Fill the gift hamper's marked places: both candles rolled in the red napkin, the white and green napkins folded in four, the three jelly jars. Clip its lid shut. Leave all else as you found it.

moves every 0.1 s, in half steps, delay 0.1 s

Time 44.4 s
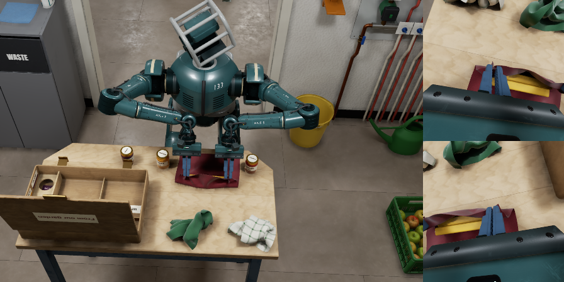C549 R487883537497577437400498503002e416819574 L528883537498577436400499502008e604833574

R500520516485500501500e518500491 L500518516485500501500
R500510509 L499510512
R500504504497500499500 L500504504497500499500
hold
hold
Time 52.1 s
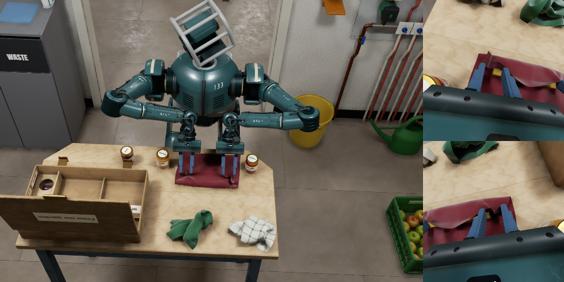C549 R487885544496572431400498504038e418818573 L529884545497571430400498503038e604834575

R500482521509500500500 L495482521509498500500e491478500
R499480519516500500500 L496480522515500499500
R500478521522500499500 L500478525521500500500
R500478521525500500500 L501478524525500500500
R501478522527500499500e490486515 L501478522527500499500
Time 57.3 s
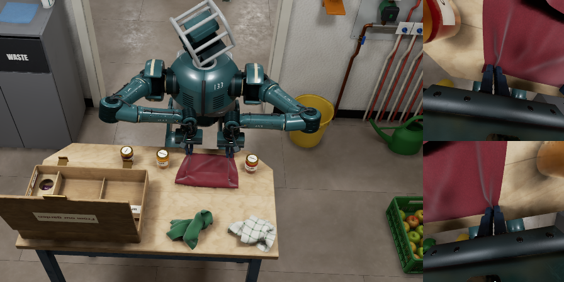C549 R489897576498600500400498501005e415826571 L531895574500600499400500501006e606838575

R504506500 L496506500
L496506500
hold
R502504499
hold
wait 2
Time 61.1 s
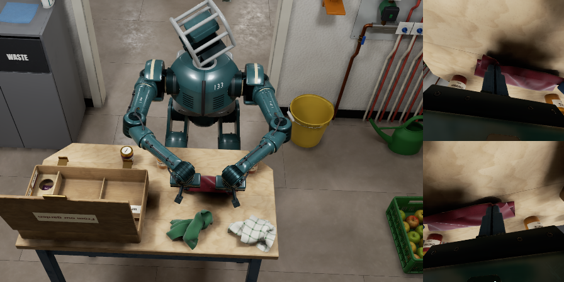C549 R488888526499592539400498502002e437837563 L529886524500593538400499501002e576838561

hold
hold
R500500500502500499500 L500500500502500499500
R501502497511500499500 L503502501511500499500
R500504496521498500500 L503504501521500500500e467504493
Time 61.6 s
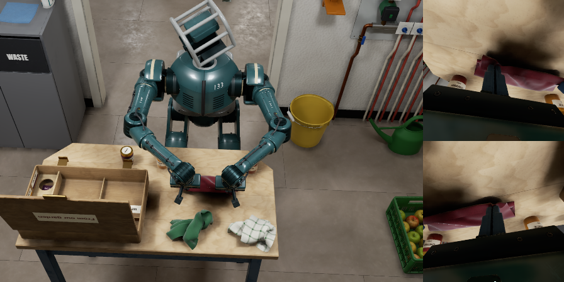C549 R488888526500591542400499502002e439838562 L529886524500592540400500501002e575839561

R500504496523498501500 L502506499522500499500
R499506498523500501500e564504500 L502502499521500498500e450498495
R498502496518500500514e561488504 L501502502518500500514e453488498
R499494494506500499507 L500498500509500500507
hold
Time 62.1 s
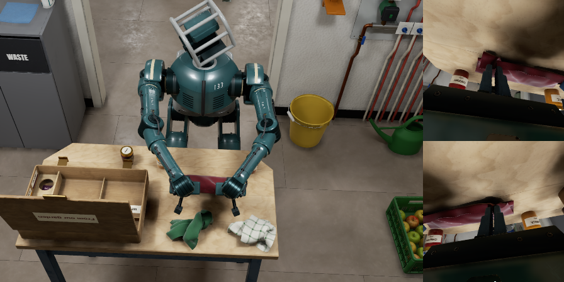C549 R488888525499582557400499501011e454839562 L529886524500583555400500501014e564838560

hold
R500502500500500500508 L502500499498500501508
hold
R499500498 L501500497500500500500
hold
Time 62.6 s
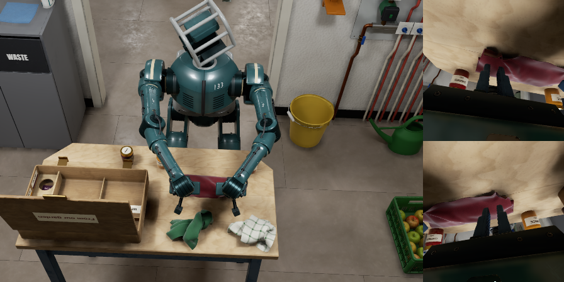C549 R488888525499582557400499501015e454839562 L530886524500584555400499501015e565838560

R500500500500500500507e504494500 L500502500500500500507
R500500500e507490501 L500500500
Re504496500
hold
R499500498500500500508 L500500500500500500508
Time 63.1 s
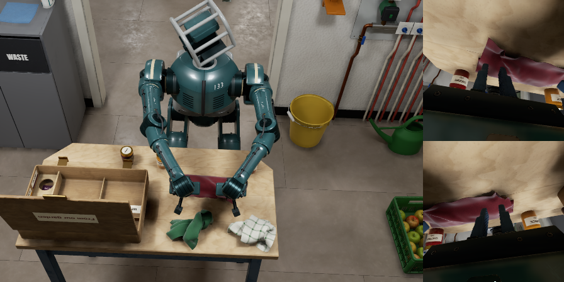C549 R488888525500582557400499501022e455838563 L530886524500584555400499501022e564838560

hold
hold
hold
R501500497496500500503 L501500497496500500503
R502494490485500501500 L500494491486500499500
R500486484476500501503 L501488486477500499503
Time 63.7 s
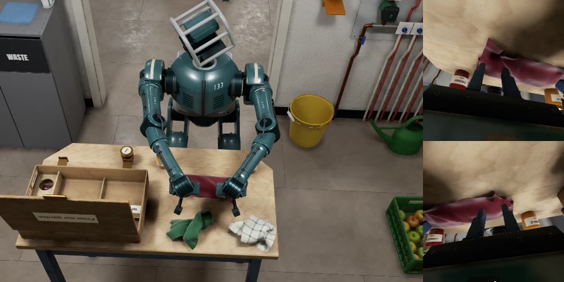C549 R488888524499583555400499501033e455838563 L530887524500584554400500501033e565838560

R500484484473500501500e464450508 L500486484471500502500
R500484487472500499500e461444512 L503484485471500502500
R500478496469500501500e450438517 L505476493469500501500
R498470505466500500500e445436520 L508470502467500502500
R500464509466500500500e448436530 L511466508467500502500e560452532
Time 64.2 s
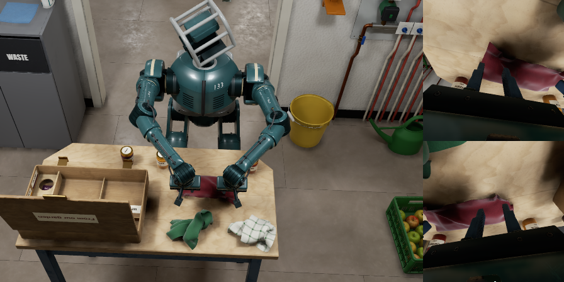C549 R488883521498596530400498501036e441820567 L530881520500596527400500501036e579827565

R500464509466500500500 L512468510466500500500
R502466508467500502500 L511470508466500500500
R501470506473500501500 L509476504473500501500
R499484503486500499500 L504486500487500500500
hold
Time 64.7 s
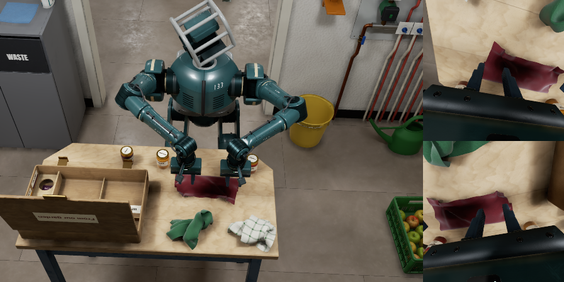C549 R488875523498600502400498502036e433809573 L533874522499600500400499501036e589819571

hold
hold
R506502506501486502504 L512496498496500502500
R510504510501472502508 L526492493491500500500
R512506514500466500500e502500499 L532488492489500501500
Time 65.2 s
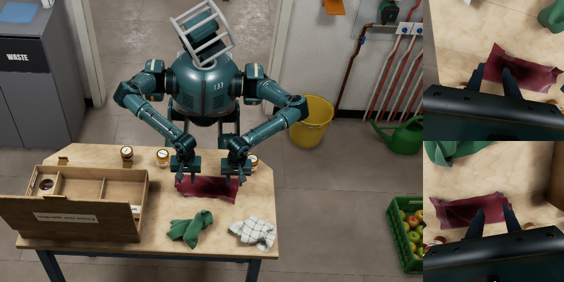C549 R488874523498600501400498498040e432809574 L534873522499600498400499501036e591818572

R511504512500464500504 L532488492489502501500
R511504512500464500500 L529486491488502499500
R511506512500466500504 L527486490488500499500
R508506511500466500500 L527486490489500501500
R510506510500466500504 L530486489489500501500
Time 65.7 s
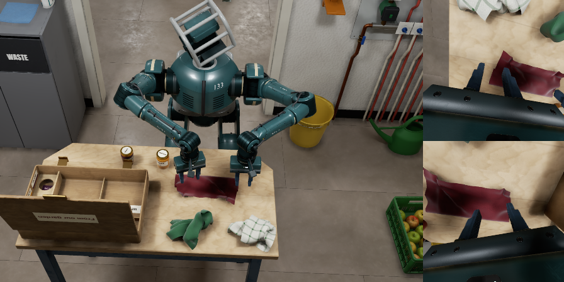C549 R491876527498600500406498465052e432810573 L542870519499599487400499502036e598818577

R512506510500466500500 L530486489488500499500e524494519
R512504510500466500504 L530486489488500499500e522492520
R511504512501466502500 L530486489489500501500
R509506513501466502503e504502500 L528488489489500501500
R513508511500466500500e506500499 L519492492491500500500
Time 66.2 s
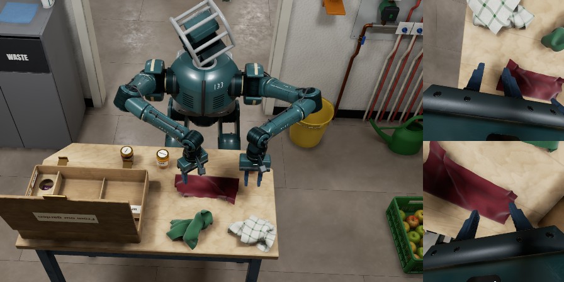C549 R495877530497600499422497437060e432811572 L550866516498597477400498502036e605817581

R517508511500466500504 L510494497
R521512509500466500500 L506496499496500500500
R521514509500466500504 L506496499496500500500
R522514511500466500500 L506496499496500500500
R520514512500466500503 L505496497
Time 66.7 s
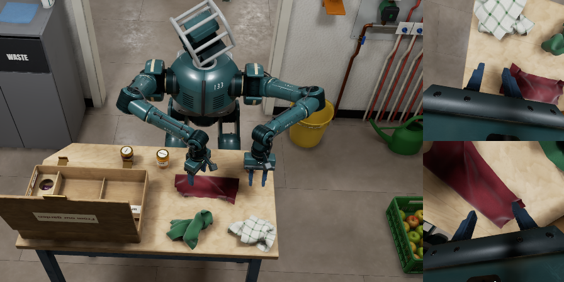C549 R500880534497600498450497414071e435814570 L554864515498596471400498502036e608817584

R520514512500466500500 L506496499496500500500
R519512510500466500504e512506496 L506496499
R519512510500468500500e512504496 L507496501496500500500
R519512510500466500504e512506496 L506496499
R522512511500466500500 L506496499497500499500
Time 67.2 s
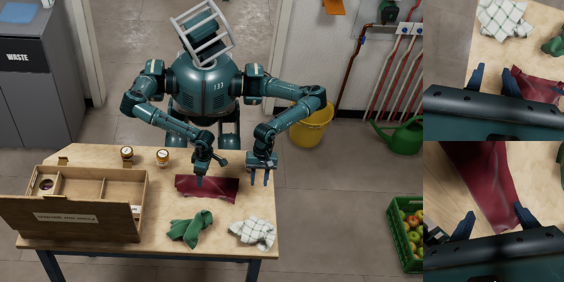C549 R505883537498600498476497403078e437816569 L555863515498594467400498503036e609817585

R519512510500468500500 L506496499496500500500
R513508507500480500500
hold
hold
hold
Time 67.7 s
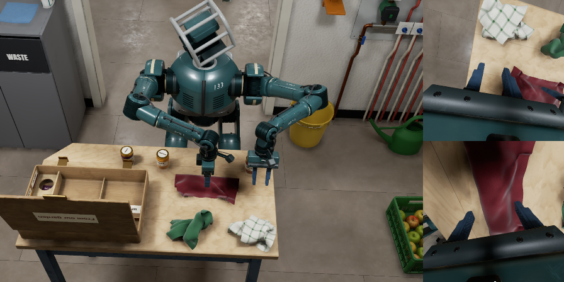C549 R509886539498600497499497400082e440818568 L557862515498594465400498503036e611818587

R499512498502502499500
R500524496501504497500
R499530494
R500532496500504500500
R500530496500504500500
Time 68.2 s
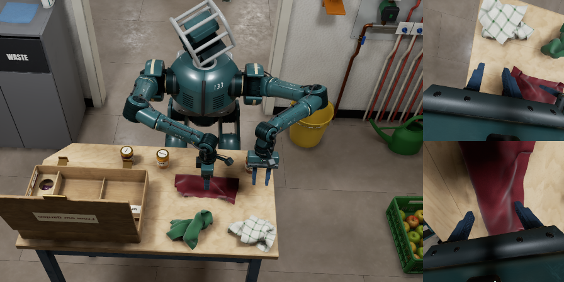C549 R509890538499600498497498400082e439820567 L557862515498594465400498503036e611818587

R500526496502504499500
R498516496
hold
hold
hold
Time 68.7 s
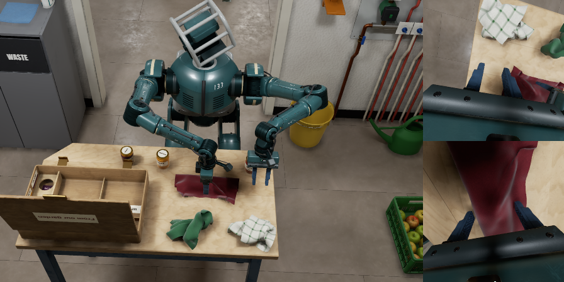C549 R508895537500600499494499400082e440824566 L557862515498594465400498503036e610818587

R500500500500500500493
hold
hold
R500500500500500500497
R500500500500500500493
R500500500500500500493
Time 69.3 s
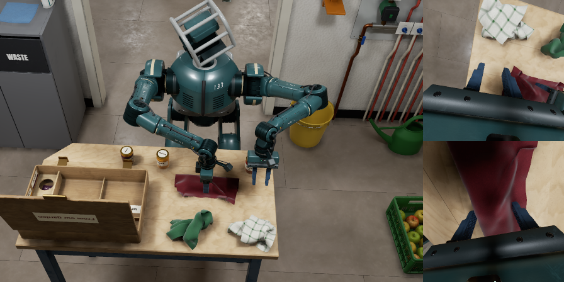C549 R508895537500600499494499400068e440824566 L557862515498594465400498503036e610818587

R500500500500500500493
hold
hold
hold
R500500500500500500493
hold
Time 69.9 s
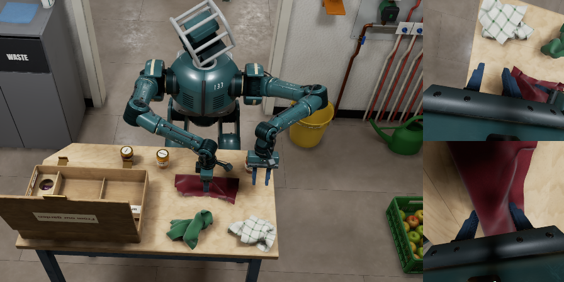C549 R508895537500600499494499400057e440824566 L557862515498594465400498503036e610818587

R500500500500500500497
hold
hold
hold
R499500498500500500493
hold
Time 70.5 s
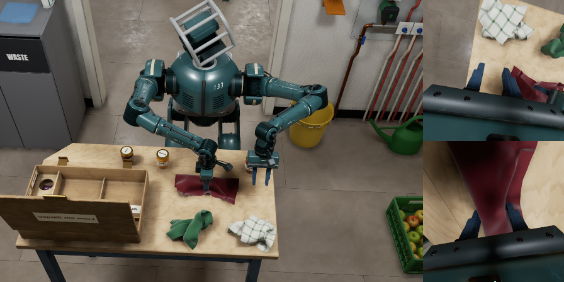C549 R508895537500600499494499400047e440824566 L557862515498594465400498503036e611818587

R500500500500500500496
hold
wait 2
R500500500500500500504
hold
hold
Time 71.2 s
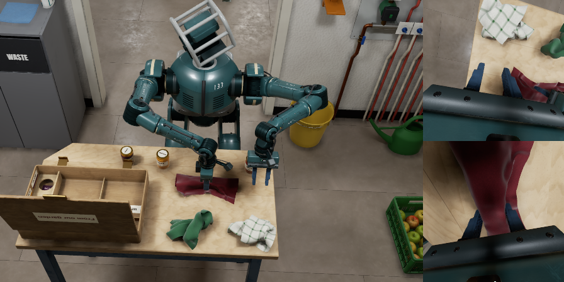C549 R508895537499600499494499400045e440824566 L557862515498594465400498503036e611818587

hold
hold
R500498500500500500500
hold
hold
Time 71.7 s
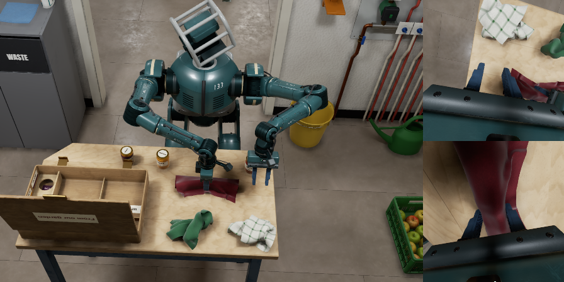C549 R508895537499600498494498400043e440823566 L557862515498594465400498503036e611818587

R500502500500500500504
R500502500500500500500
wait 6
R500500500
Re504492503
R500488500
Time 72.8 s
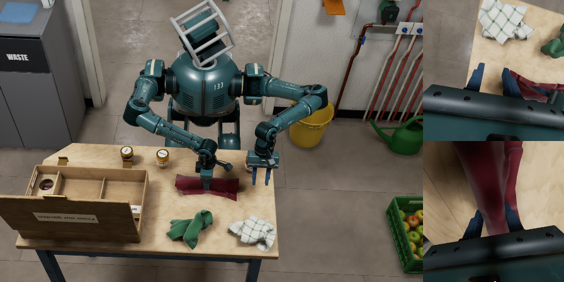C549 R508895537500600498494498400042e440823566 L557862515498594465400498503036e611818587

R500464500
R497444499
R494438501498498501500
R484438500
R466438500501498502500e473468517
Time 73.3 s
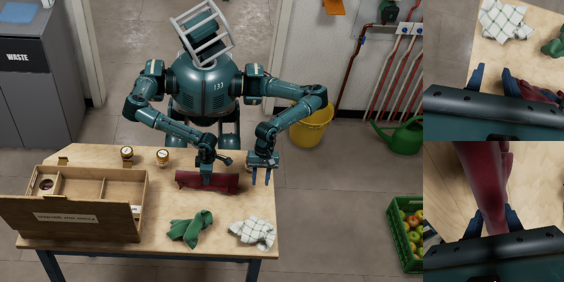C549 R508885537499600498494497400042e439818568 L557862515498594465400498503036e610818587

R450438495e461468521
R446436492500496500500e458474520
R446436492e461478521
R446438492500496500500
R439452492
